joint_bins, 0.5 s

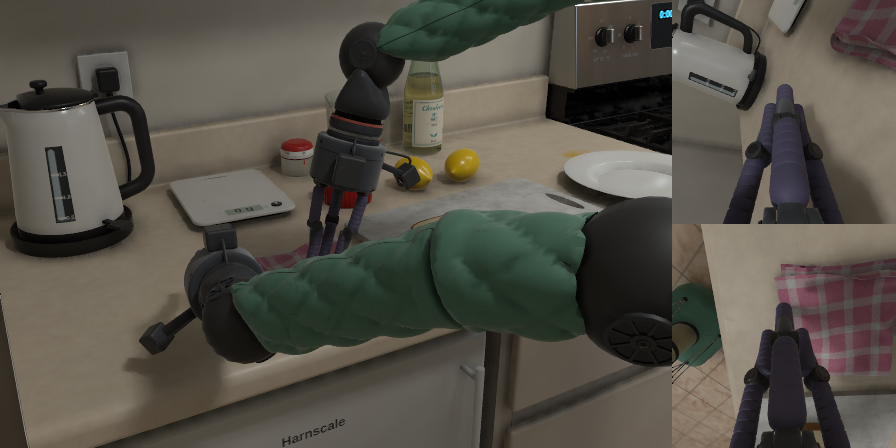R joints 5 33 41 40 -8 54 -81, 702 -205 66, 19 22 -96, 96 -22 14, 23. L joints -7 73 32 16 84 38 -149, 831 -152 65, 56 -80 -21, -77 -41 -49, 13. Torso joints 275. Camera 446 543 443, 28 -88 -39, -95 -30 -2

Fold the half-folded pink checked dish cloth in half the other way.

123 177 99 96 125 139 141 57 128 128 130 126 129 128 128 33 129
